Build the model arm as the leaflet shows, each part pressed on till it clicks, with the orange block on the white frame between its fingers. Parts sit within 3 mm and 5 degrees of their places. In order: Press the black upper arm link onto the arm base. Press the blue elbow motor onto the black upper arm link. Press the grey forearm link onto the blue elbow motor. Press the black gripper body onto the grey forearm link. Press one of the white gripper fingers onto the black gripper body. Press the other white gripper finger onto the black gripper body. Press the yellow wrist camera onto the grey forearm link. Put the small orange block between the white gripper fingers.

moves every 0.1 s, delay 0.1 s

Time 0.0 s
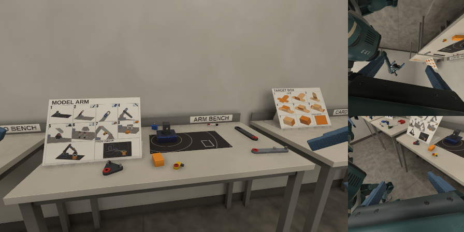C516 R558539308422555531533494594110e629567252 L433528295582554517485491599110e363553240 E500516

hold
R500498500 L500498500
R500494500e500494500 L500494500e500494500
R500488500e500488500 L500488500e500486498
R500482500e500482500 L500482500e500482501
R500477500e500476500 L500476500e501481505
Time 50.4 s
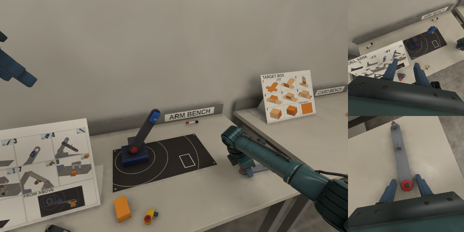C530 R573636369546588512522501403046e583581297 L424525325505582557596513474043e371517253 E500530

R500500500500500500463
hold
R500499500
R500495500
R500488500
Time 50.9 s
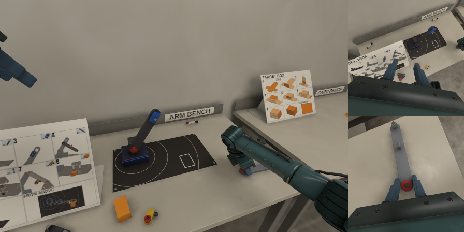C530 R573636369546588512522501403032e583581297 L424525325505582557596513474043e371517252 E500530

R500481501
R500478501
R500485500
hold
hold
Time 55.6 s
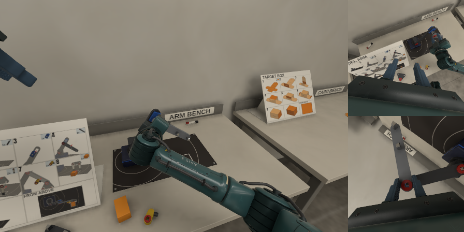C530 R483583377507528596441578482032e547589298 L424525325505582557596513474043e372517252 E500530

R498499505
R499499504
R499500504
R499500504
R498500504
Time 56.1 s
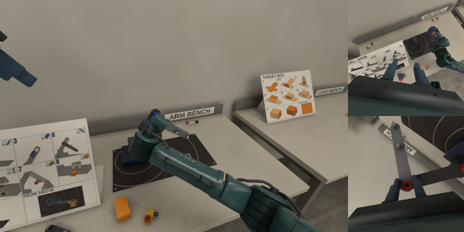C530 R482583380507528596441578482032e545587299 L424525325505582557596513474043e371517253 E500530

hold
hold
hold
R499500501
R499500503
R498500505
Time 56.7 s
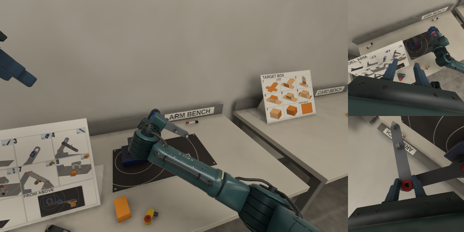C530 R482583382507528596441578482032e544587299 L424525325505582557596513474043e371517253 E500530

R498500505
R498500504
R498500505
R498500507
R497501509
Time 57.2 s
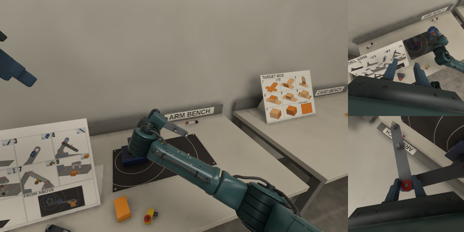C530 R481583384507528596441578481032e543586300 L424525325504582557596513474043e371517253 E500530

R497501511
R499501502500500500500
hold
R499501501
hold
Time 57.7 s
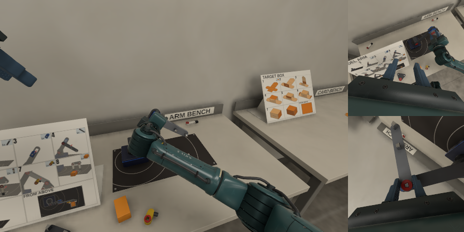C530 R481583383507528596441578482032e543586299 L424525325505582557596513474043e371517253 E500530

hold
hold
R499501499501499500500
R500501496
R500500496
hold
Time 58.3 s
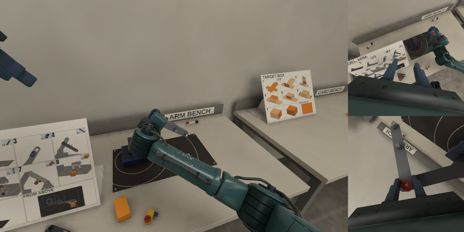C530 R481583383507527596441578482032e544586299 L424525325505582557596513474043e372517252 E500530

hold
R499501498500500500517
R499501499
R499500500
R500500501
hold
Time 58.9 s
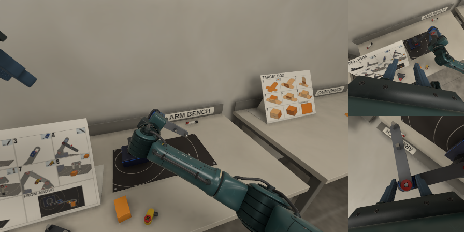C530 R481583383507527596441578482049e543586299 L424525325505582557596513474043e371517253 E500530

hold
hold
R501498487
R503497475500499500540
R501498474499496498540
R499500480498493496540
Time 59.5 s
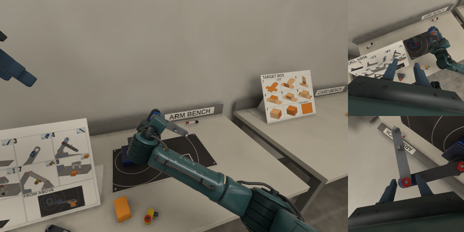C530 R482582376505527596441579481055e546589298 L424525325505582557596513474043e372517253 E500530

R499500489499495497536
hold
hold
hold
hold
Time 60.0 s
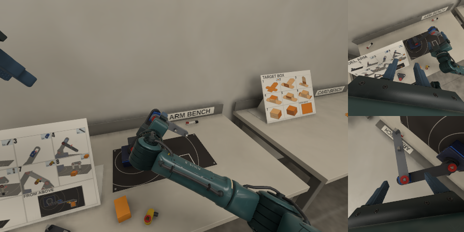C530 R481582372501528596445580477096e549590297 L424525325505582557596513474043e372517253 E500530

hold
B500501499
B499504498
B499508495
B499512492
B499516490
B498520488
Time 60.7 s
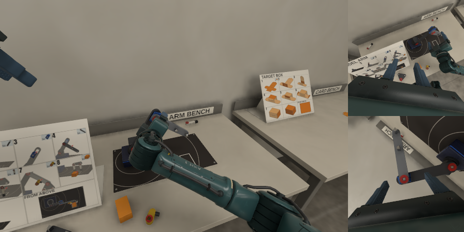C530 R481582372501528596445580477096e549590297 L424525325504582557596513474043e371517253 E500530

B498524486
B498527484
B498529482
B498532480
B498534479
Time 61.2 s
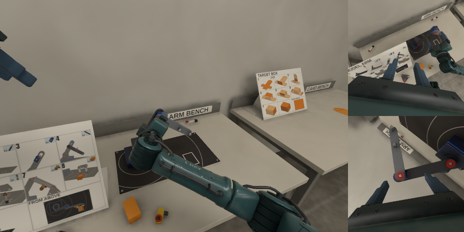C530 R481582372501528596445580477096e549590297 L424525325504582557596513474043e372517252 E500530

B497536478
B497537478
B497538477
B498538477
B498538477
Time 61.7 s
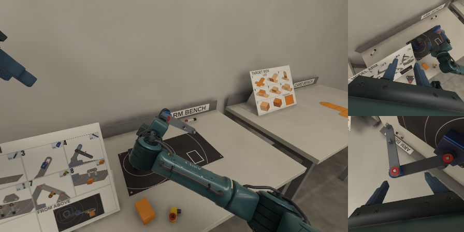C530 R481582372501528596445580477096e549590297 L424525325504582557596513474043e371517253 E500530

B498537477
B497536478
B497534479
B498532480
B498530482
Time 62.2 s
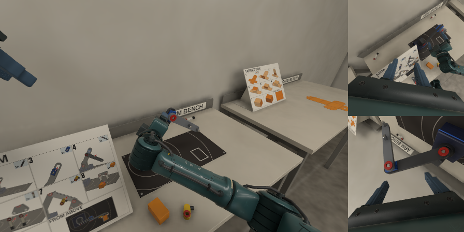C530 R481582372501528596445580477096e549590297 L424525325505582557596513474043e372517253 E500530

B498527484
B498524485
B498520487
B499517490
B499513492
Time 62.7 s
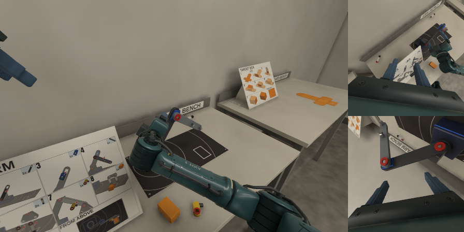C530 R482582372501528596445580477096e549590297 L424525325505582557596513474043e372517253 E500530

B499509494
hold
hold
hold
hold
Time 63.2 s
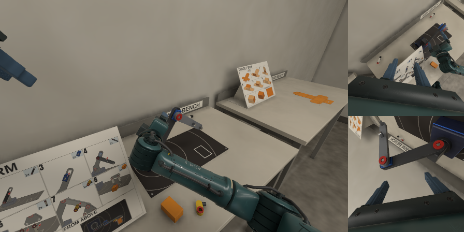C530 R481582372501528596445580477096e549590297 L424525325505582557596513474043e372517253 E500530

hold
E500502
E500518
E500543
E500565
E500568
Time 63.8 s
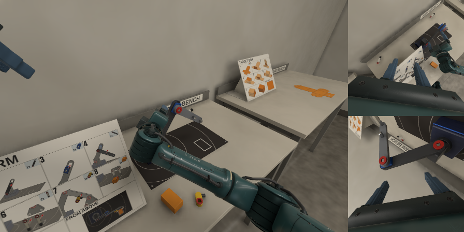C534 R481581372501528596445580477096e549589297 L424524326505582557596513474043e371516253 E500534

E500549
hold
hold
hold
hold
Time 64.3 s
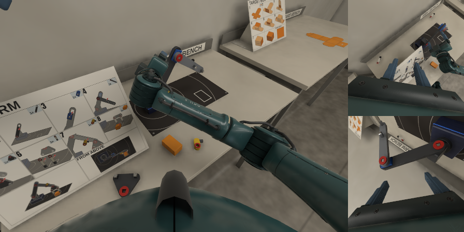C548 R481576374501528596445580477096e549584299 L424519327505582557596513474043e371511255 E500548

hold
hold
R498501495499495498500
R495501489498490495500
R494502485499487492500
R493502484499485491500
